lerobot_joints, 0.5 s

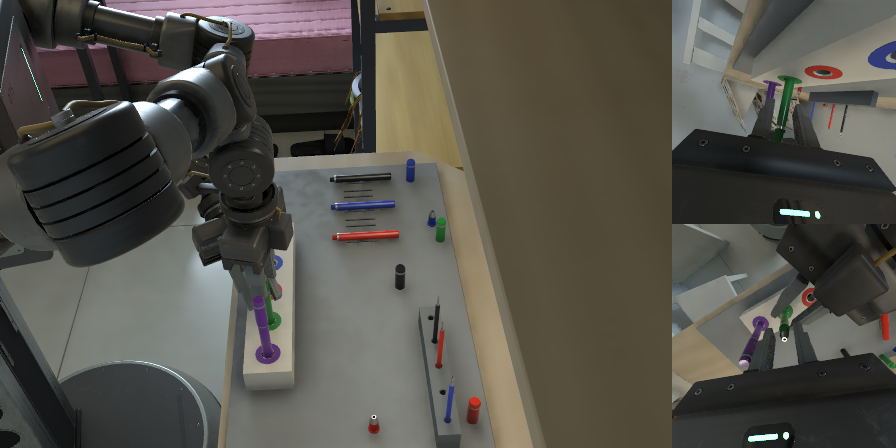R joints 135 43 -128 132 -66 20 -161, 408 -305 1038, 0 -1 -100, 45 89 0, 26. L joints 73 -8 -86 100 -34 -35 90, 404 -294 994, 20 -85 -49, 97 23 0, 26. Torso joints 720. Base. Camera 382 -942 1742, 14 70 -70, 97 -24 -4
{"right_j1.pos": 134.5, "right_j2.pos": 43.1, "right_j3.pos": -127.6, "right_j4.pos": 131.9, "right_j5.pos": -66.3, "right_j6.pos": 20.0, "right_j7.pos": -160.7, "right_grip.pos": 24, "left_j1.pos": 72.7, "left_j2.pos": -7.8, "left_j3.pos": -85.5, "left_j4.pos": 99.5, "left_j5.pos": -34.4, "left_j6.pos": -34.8, "left_j7.pos": 90.3, "left_grip.pos": 24, "t1.pos": 720.4, "forward.pos": 0.0, "left.pos": 0.0, "turn_left.pos": 0.0}

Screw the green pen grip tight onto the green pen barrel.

{"right_j1.pos": 134.4, "right_j2.pos": 43.1, "right_j3.pos": -127.6, "right_j4.pos": 131.9, "right_j5.pos": -66.2, "right_j6.pos": 19.8, "right_j7.pos": -160.6, "right_grip.pos": 0, "left_j1.pos": 72.6, "left_j2.pos": -7.8, "left_j3.pos": -85.5, "left_j4.pos": 99.5, "left_j5.pos": -34.4, "left_j6.pos": -34.8, "left_j7.pos": 90.3, "left_grip.pos": 24, "t1.pos": 720.4, "forward.pos": 0.0, "left.pos": 0.0, "turn_left.pos": 0.0}
